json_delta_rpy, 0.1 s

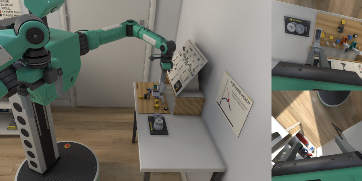R 399 -359 525, 1 -1 -100, 0 100 -1, 110. L 561 424 266, 0 1 -100, -44 90 1, 15. Base. Camera 822 -742 903, -30 79 -53, 92 39 6

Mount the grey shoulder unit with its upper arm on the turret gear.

{"left": {"position": {"x": 8.2, "y": -25.4, "z": -4.9}, "grip": 0.00}}
